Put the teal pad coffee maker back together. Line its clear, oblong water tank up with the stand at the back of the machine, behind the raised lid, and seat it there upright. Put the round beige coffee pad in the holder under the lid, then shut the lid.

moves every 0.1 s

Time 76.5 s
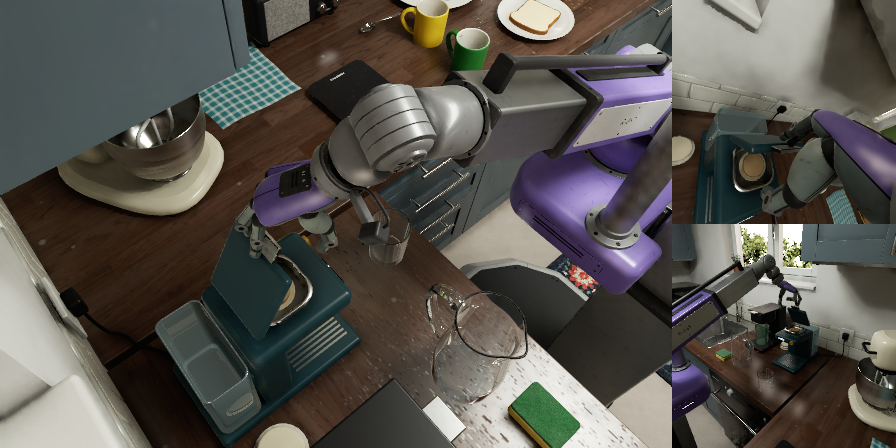C556 R485647339500600504400500501068t515506622i524589623m506590623r491532578l482532570e532607355

R516512514
R515513512
R514514512
R514515512
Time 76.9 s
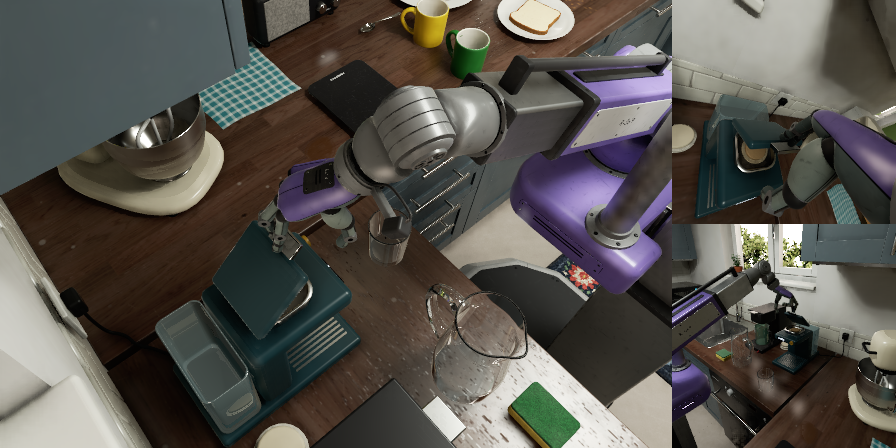C556 R491652344500600504400500501068t515506622i524589623m506589623r491532578l482532570e538612360

R513516511
R511517510m500501500
R509517509
R508517508
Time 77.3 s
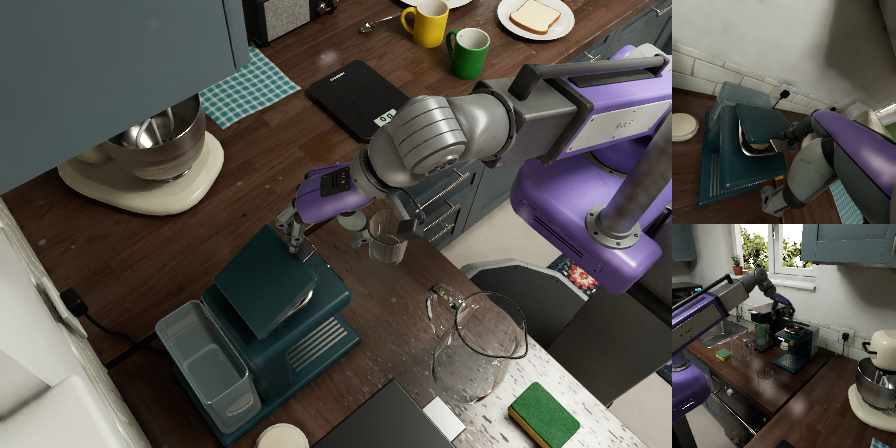C556 R495660348500600504400500501068t515506622i524589623m506590623r491532578l482532570e543619364

R508516506
R507515504
R506514503
R505513503
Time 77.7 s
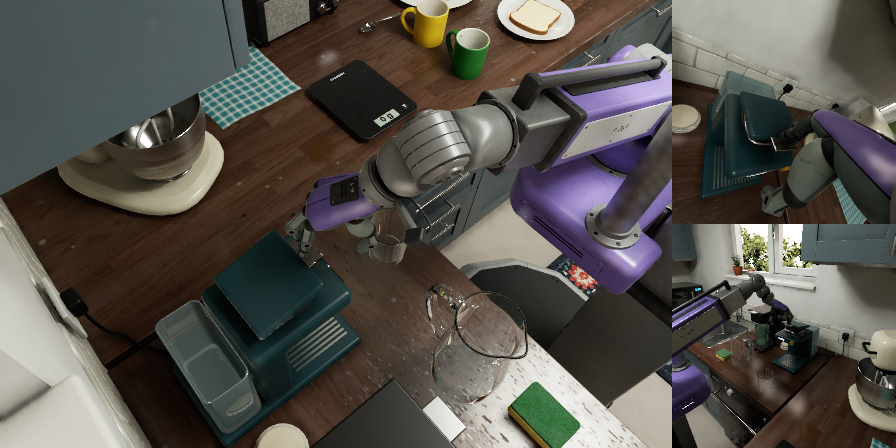C556 R498666350500600504400500501069t515506622i524589623m506590623r491532578l482532570e546625365

R503511504
R502510503
R501506502
hold
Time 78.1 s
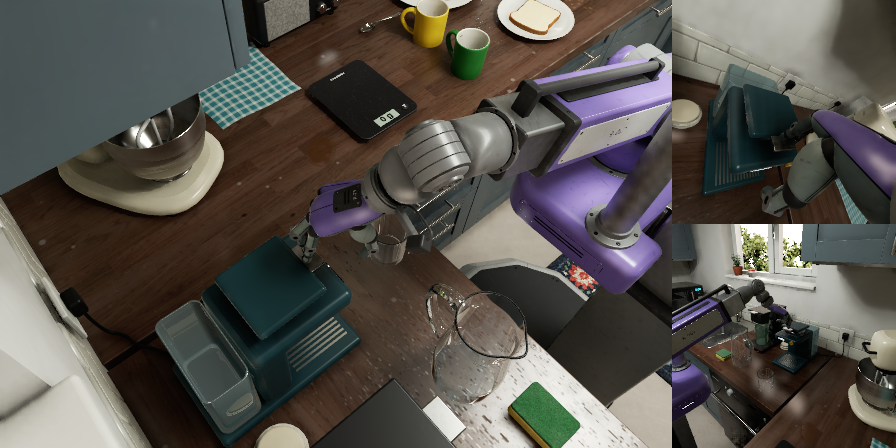C556 R499671351500600504400500501069t515506622i524589623m506590623r491532578l482532570e547628366

hold
R501499502
hold
hold
R500500501
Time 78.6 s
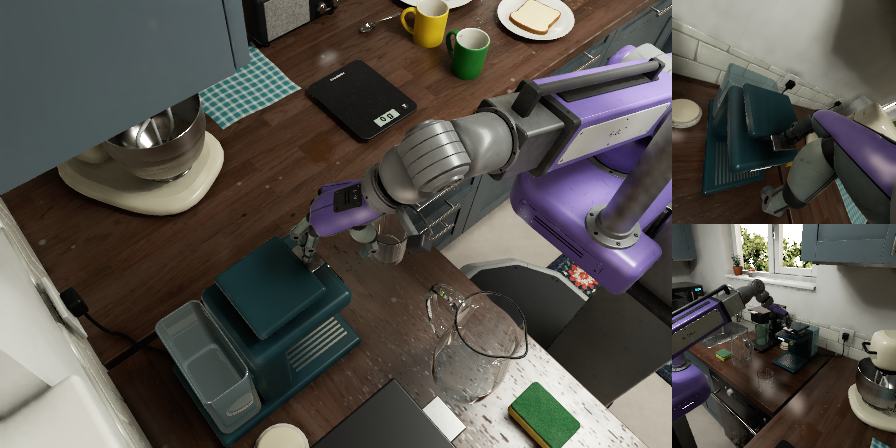C556 R499671351500600504400500501069t515506622i524589623m506590623r491532578l482532570e547628366

R500501501
R500503501
R501504501
R501504501
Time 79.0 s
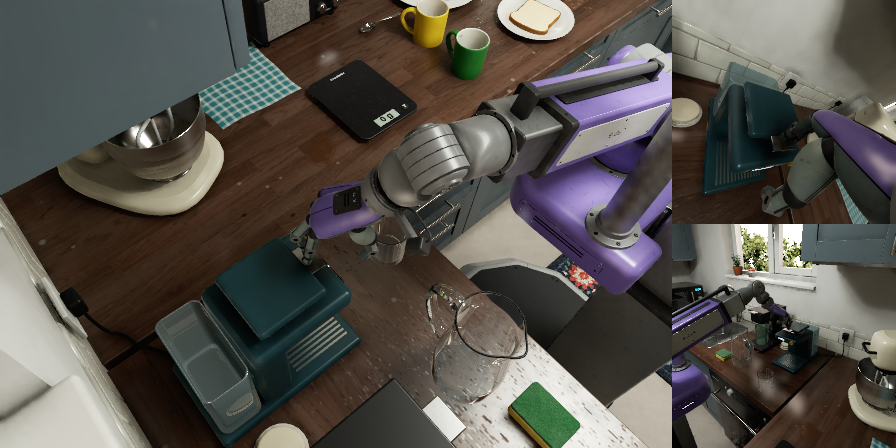C556 R499672351500600504400500501069t515506622i524589623m506590623r491532578l482532570e547629366

R501504501
hold
R500504501
hold
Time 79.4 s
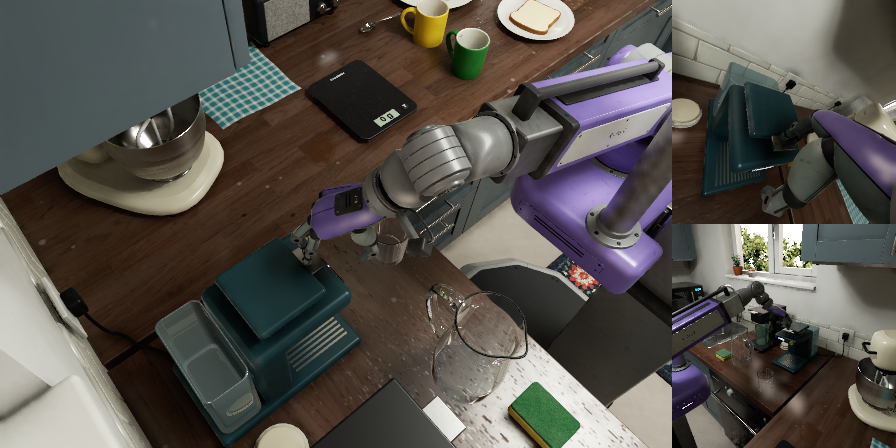C556 R499672351499600503400499501069t515506622i524589623m506590623r491532578l482532570e547630366

hold
R500500501t500495500i500505499m500504500
R501495501t500492500i500510497m500508500
R501487502t500489500i500514496m500511500
R502480502t500489500i500513496m500511500
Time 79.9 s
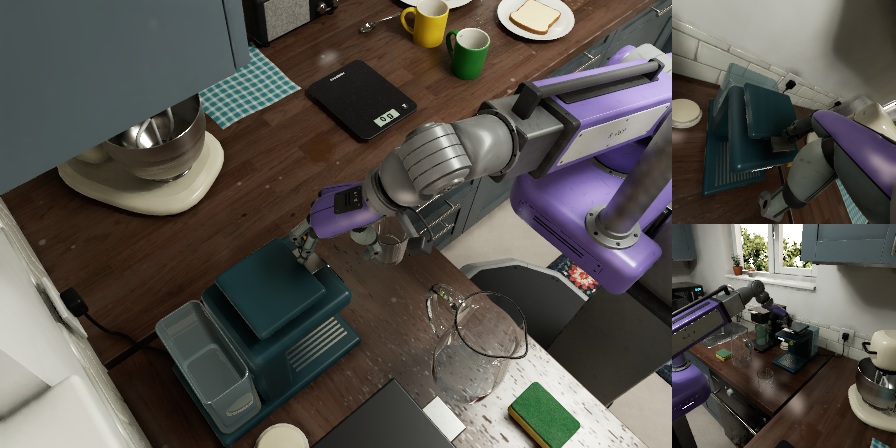C556 R499670351500600504400500501084t515499622i524598621m506597623r491532578l482532570e547628366

R503475504t500491500i500506498m500508500
R503472504
R505470507i500499500
R506470508
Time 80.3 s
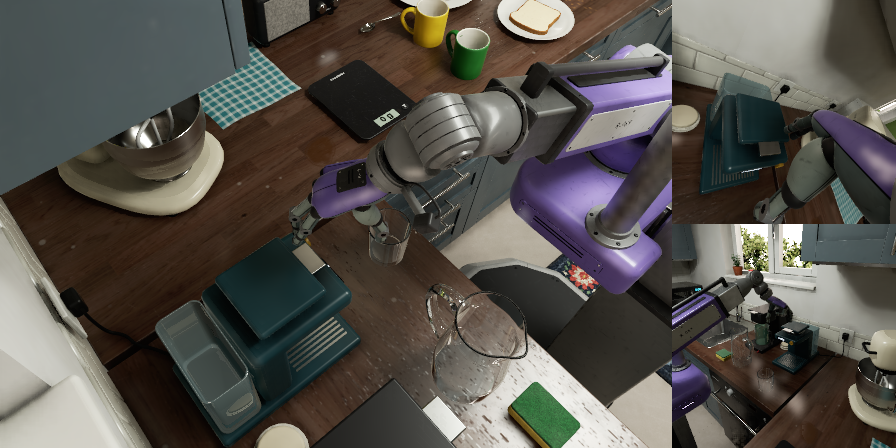C556 R500660352500600504400500501093t515490622i524604619m506605623r491532578l482532570e547619367

R508471511
R508472514
R509474516
R510475518
